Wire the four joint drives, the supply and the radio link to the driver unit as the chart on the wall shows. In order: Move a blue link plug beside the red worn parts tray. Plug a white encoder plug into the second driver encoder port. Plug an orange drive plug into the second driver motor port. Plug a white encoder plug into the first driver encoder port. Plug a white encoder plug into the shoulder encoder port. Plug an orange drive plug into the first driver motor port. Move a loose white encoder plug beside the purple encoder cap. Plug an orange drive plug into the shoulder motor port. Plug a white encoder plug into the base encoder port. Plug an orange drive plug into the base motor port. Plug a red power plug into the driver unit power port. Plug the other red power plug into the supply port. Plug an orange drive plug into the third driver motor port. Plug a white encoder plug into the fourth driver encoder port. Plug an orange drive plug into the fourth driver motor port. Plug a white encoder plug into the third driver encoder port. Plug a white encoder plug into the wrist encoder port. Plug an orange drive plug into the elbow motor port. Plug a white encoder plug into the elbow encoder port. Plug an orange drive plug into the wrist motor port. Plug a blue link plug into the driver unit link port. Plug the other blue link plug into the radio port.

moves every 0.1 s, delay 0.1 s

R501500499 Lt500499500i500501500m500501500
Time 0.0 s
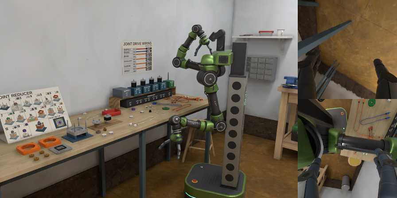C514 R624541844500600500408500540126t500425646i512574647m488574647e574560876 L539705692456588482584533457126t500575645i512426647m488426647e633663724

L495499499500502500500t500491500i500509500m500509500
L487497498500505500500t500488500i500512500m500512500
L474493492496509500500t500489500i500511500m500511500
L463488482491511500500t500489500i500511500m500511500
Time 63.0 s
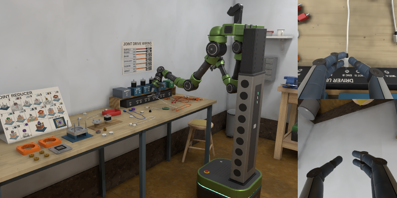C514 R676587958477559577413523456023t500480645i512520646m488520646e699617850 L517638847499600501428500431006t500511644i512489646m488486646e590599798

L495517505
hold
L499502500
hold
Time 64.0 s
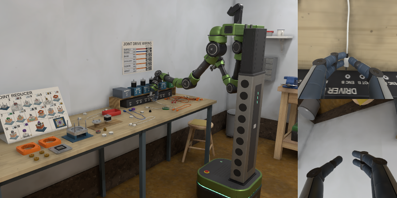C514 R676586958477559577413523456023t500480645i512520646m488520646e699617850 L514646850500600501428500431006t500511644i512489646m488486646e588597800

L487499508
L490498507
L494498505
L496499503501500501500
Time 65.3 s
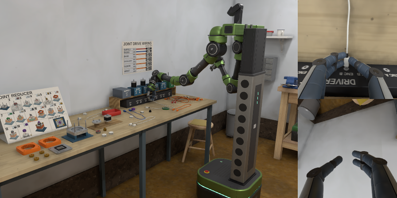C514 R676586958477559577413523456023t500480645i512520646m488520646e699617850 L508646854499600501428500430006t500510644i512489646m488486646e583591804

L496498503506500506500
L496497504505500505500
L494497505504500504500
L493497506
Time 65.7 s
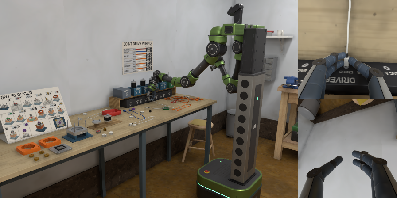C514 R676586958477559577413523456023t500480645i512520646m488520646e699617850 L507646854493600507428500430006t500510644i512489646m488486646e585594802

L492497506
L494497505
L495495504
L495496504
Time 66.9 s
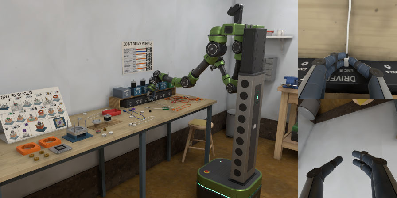C514 R676587958477559577413523456023t500480645i512520646m488520646e699617851 L507646855491599509428500430006t500510644i512489645m488486646e585595801

hold
Lt500489495i500510497m500510496
Lt500497498i500502499m500504498
Lt500507501i500494501m500497500
Lt500510501i500492501m500494500
Lt500511502i500491501m500494500
Lt500507501i500495500
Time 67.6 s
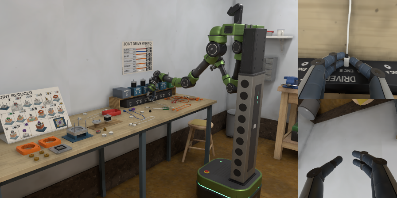C514 R676587958477559577413523456023t500480645i512520646m488520646e699617850 L507646855491599509428500430014t500515644i512485646m488484646e586595801

Lt500502500i500498500m500498500
hold
L503493497t500499500
L506484494
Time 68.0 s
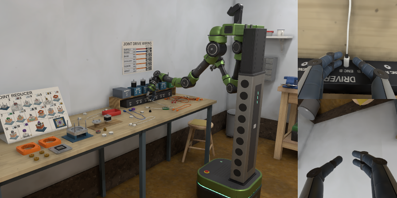C514 R676586958477559577413523456023t500480645i512520646m488520646e699617850 L507646855491599509428500430025t500521645i512480646m488480646e586595801

L511474490503499502500
L515469486508498507500
L520464481512497511500
L524460477514496513500
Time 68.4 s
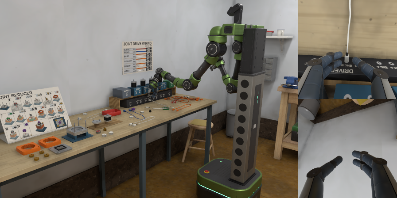C514 R676587958477559577413523456023t500480645i512520646m488520646e699617850 L511637852486598515429500429024t500521645i512480646m488480646e589599797

L529456479515497513500
L534455485515498512500
L537462502512500509500
L536475524508503504500
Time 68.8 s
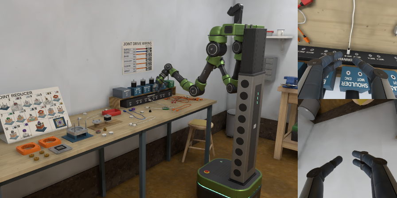C514 R676586958477559577413523456023t500480645i512520646m488520646e699617850 L519623846471591530431502427024t500521645i512480646m488480646e601609786

L534488542503506500500
L531495552501507497500
L530498554499507496500
L530499554498506495500
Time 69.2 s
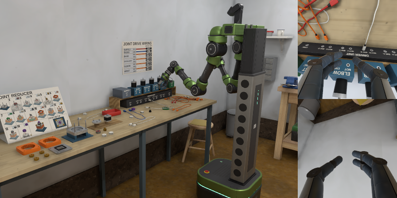C514 R676587958477559577413523456023t500480645i512520646m488520646e699617851 L533617861472588538427506432024t500521645i512480646m488480646e606609789

L530503553496506494500
L529509552493505493500
L526517548489504492500
L522525542486503491500
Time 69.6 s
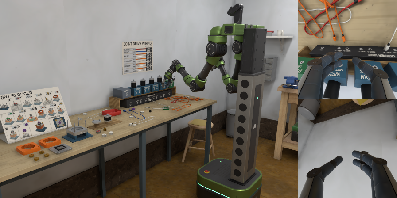C514 R676586958477559577413523456023t500480645i512520646m488520646e699617850 L543618878480592534423507436024t500521645i512480646m488480646e605603802

L517528533483502490500
L512527523482501490500
L508524515484500492500
L506521510489500494500
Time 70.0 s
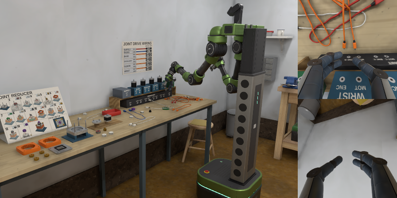C514 R676587958477559577413523456023t500480645i512520646m488520646e699617850 L550629892493599512422502437024t500521645i512480646m488480646e603592817

L505516506494500497500
hold
L501503499
hold
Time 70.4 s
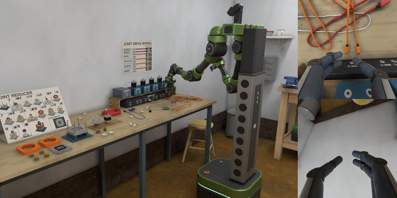C514 R676587958477559577413523456023t500480645i512520646m488520646e699617850 L552635894496600504422500437024t500521645i512480646m488480646e601585823

hold
hold
hold
L499499498
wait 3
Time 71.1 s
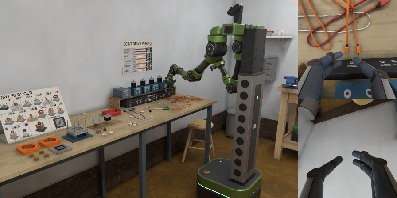C514 R676587958477559577413523456023t500480645i512520646m488520646e699617850 L551635894496600504422500437024t500521645i512480646m488480646e601585823

L502506498
L504514496
L505524495
L505529495
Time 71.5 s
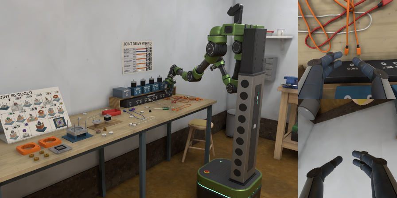C514 R676587958477559577413523456023t500480645i512520646m488520646e699617850 L552638893496600504422500437024t500521645i512480646m488480646e602586822

L504528496
L503523497
L501517498
L500512499
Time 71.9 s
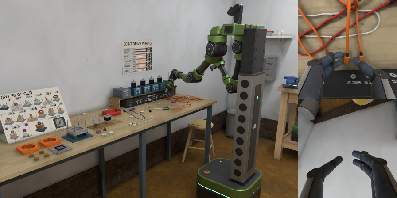C514 R676587958477559577413523456023t500480645i512520646m488520646e699617850 L553648892496600504422500437024t500521645i512480646m488480646e603588821

L500507499500500499500
L500503499
L500502498
hold
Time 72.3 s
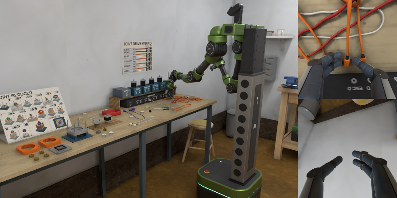C514 R676587958477559577413523456023t500480645i512520646m488520646e699617850 L553650892497600504422500437024t500521645i512480646m488480646e602587822

hold
Lt500495500i500504500m500505500
hold
hold
Lt500495500i500504500m500505500
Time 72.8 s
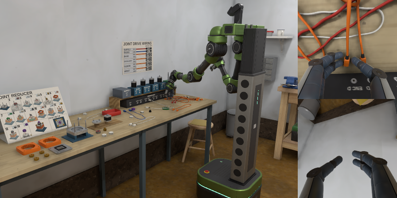C514 R676587958477559577413523456023t500480645i512520646m488520646e699617850 L553650892497600504422500437018t500518645i512482646m488483646e602587822

Lt500495500i500504500m500505500
Lt500495500i500504500m500505500
Lt500495500i500504500m500505500
Lt500500499i500504500m500500499
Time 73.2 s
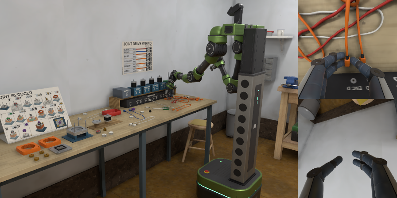C514 R676587958477559577413523456023t500480645i512520646m488520646e699617850 L553650892497600504422500437010t500514646i512486646m488487647e602587822

Lt500501500i500504501
Lt500498499i500500499m500502499
Lt500493498i500501499m500505499
Lt500490496i500503498m500507498
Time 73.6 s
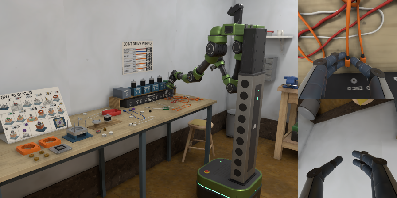C514 R676587958477559577413523456023t500480645i512520646m488520646e699617850 L553650892497600504422500437010t500515646i512488646m488488646e602587822

Lt500490497i500505499m500507498
Li500505499m500507498
hold
hold
hold
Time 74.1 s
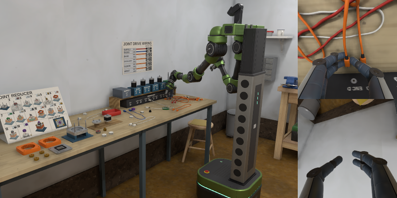C514 R676587958477559577413523456023t500480645i512520646m488520646e699617850 L553651892497600504422500437007t500513645i512489646m488488646e602587822

L501497499t500488495i500508497m500510496
L501490499t500486494i500510496m500512495
L500478499t500488495i500508497m500511496
L500466498500501501500t500490496i500506498m500509497
L501455497502503505500
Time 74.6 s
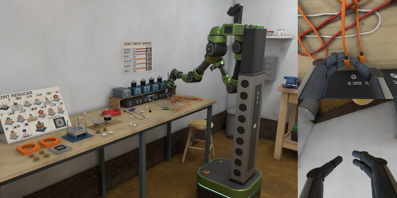C514 R676587958477559577413523456023t500480645i512520646m488520646e699617850 L553646893497600504422500437006t500512645i512489646m488488647e602587822

L502447497503505508500
L504441495504506511500t500489495i500508497m500510496
L505438495504507512500t500487494i500509496m500512495
L506438493504507513500t500486494i500510496m500513495
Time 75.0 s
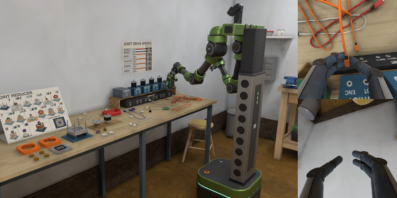C514 R676587958477559577413523456023t500480645i512520646m488520646e699617850 L553629892489599508419496441006t500512645i512488646m488488647e605591819

L507438493504507513500
L508438492504506513500
L509438492504505512500
L510438492504505511500
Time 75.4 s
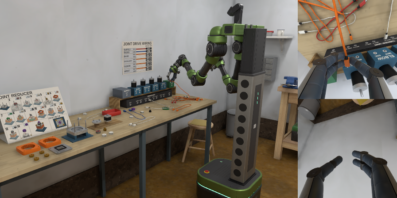C514 R676587958477559577413523456023t500480645i512520646m488520646e699617850 L556604890473595516416484448006t500512645i512489646m488489647e609594817

L510438491504505511500
L511438491504504511500
L512438491505503510500
L512438491505502509500
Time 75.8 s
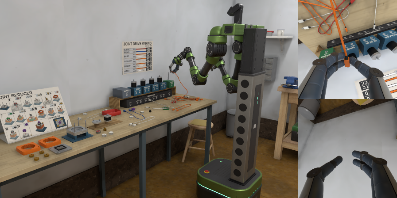C514 R676587958477559577413523456023t500480645i512520646m488520646e699617850 L559581887461589523416476452006t500512645i512489646m488489647e612593819

L512438490505502508500
L510438490505502508500
L510438490505501507500
L508438490505500507500t500488495i500508497m500511496
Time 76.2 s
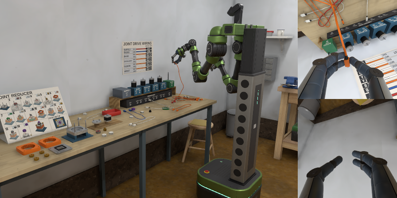C514 R676587958477559577413523456023t500480645i512520646m488520646e699617850 L563559885453583530417470453006t500512645i512489646m488489647e615588825

L507438491505500506500t500491496i500506497m500509496
L504438493504499505500
L502438495503499504500t500490496i500507497m500510496
L501438497502499504500t500488495i500508497m500511496
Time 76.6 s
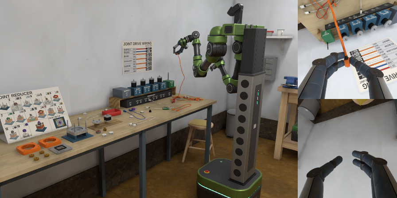C514 R676587958477559577413523456023t500480645i512520646m488520646e699617850 L565536882447578534419467451006t500512645i512488646m488488647e616578833

L501438497501499504500t500490496m500510497
L504440496501499504500i500507498m500509497
L509443493502499503500t500489495i500508497m500510496
L516452489503500503500t500488494i500509496m500512495
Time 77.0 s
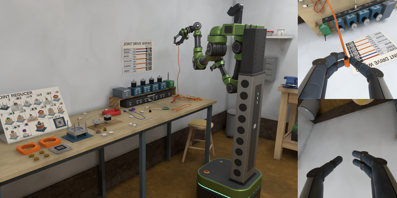C514 R676587958477559577413523456023t500480645i512520646m488520646e699617850 L566514882443575535422464449006t500512645i512488646m488488647e616562842

L523461487503502503500t500486494i500510496m500513495
L527474485503502502500
L527484485503502502500t500491497i500506498m500509497
L524493487501502501500
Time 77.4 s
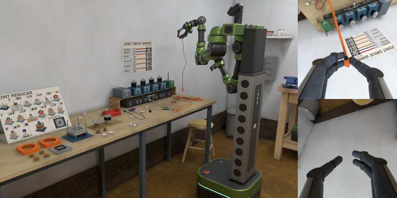C514 R676587958477559577413523456023t500480645i512520646m488520646e699617850 L574501878442572538422464449006t500511645i512489646m488488647e621552847

L521497489499501501500t500491496
L520499489
L521500489499501500500
L523500487
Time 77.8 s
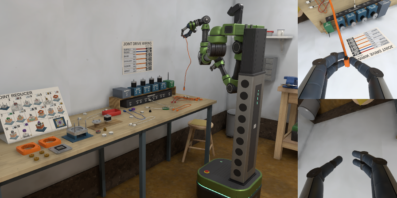C514 R676587958477559577413523456023t500480645i512520646m488520646e699617850 L582500874441571539422463450006t500512645i512488646m488488647e628551847

L526501486502502499500
L527505486504503499500
L525511486504504499500
L518521489501503499500
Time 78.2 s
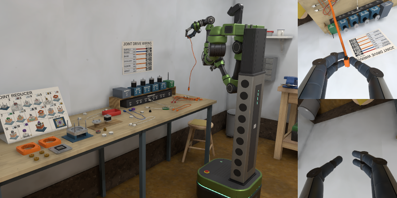C514 R676587958477559577413523456023t500480645i512520646m488520646e699617850 L592501870443570543420465452006t500512645i512488646m488488647e636553846

L511531493497501499500
L503543495493499500500
L498551494492499500500
L491554487494498500500
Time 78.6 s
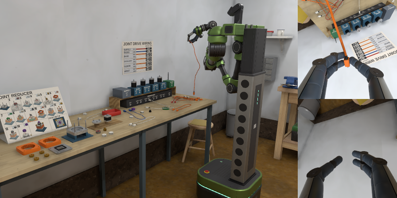C514 R676587958477559577413523456023t500480645i512520646m488520646e699617851 L595514868444572541419463454006t500512645i512488646m488488647e640563842

L486553479496498500500
L481550474497497499500
L478549471497497499500t500490496i500508497m500510496
L476548471497496499500t500488495m500511495
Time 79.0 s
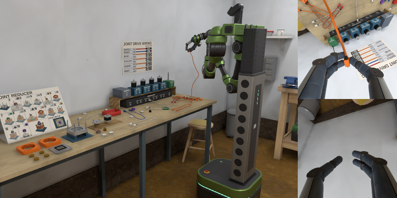C514 R676587958477559577413523456023t500480645i512520646m488520646e699617851 L590533861443574536420461454006t500512645i512488646m488488647e635581832

L474548472496496499500t500490496m500510496
L473547473495496499500t500491496i500507497
L472546474494496498500
L470546474493496497500t500490496
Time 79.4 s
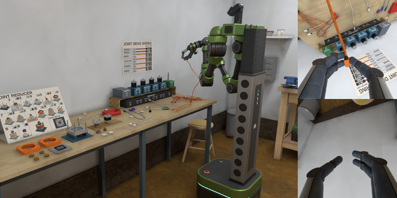C514 R676587958477560577413523456023t500480645i512520646m488520646e699617851 L580551851443577529422459453006t500512645i512488646m488488647e628595819

L469546474493495497500
L468546474494495496500
L467546475494494495500t500488495i500508497m500511496
L466545477494494493500t500487494i500509496m500512495
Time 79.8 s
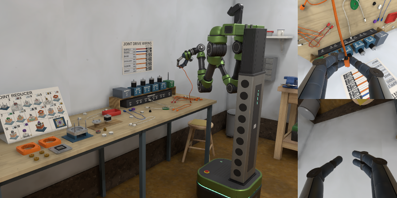C514 R676587958477559577413523456023t500480645i512520646m488520646e699617851 L568568842445581519423459452006t500512645i512489646m488488647e621606803

L465545479494493492500t500486494i500510496m500513495
L464545481495493492500
L464545483496493491500
L464544486496493490500
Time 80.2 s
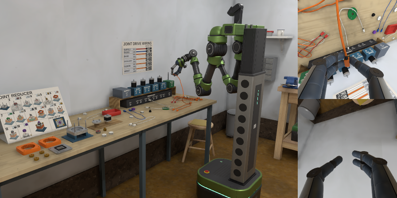C514 R676587958477559577413523456023t500480645i512520646m488520646e699617851 L555585835452587509423463448006t500511645i512489646m488488647e616611792

L464543489497493490500
L463543492498494490500
L463543494499494490500
L463542497499494490500
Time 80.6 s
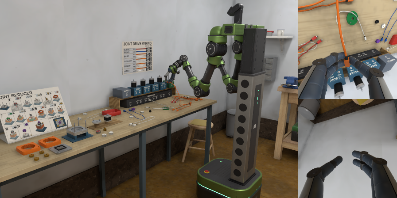C514 R676587958477559577413523456023t500480645i512520646m488520646e699617851 L542601832463593501423471443006t500511645i512489646m488488647e611612787

L463541500500494490500
L462541504501495489500
L461540506502495489500
L460540509502496489500
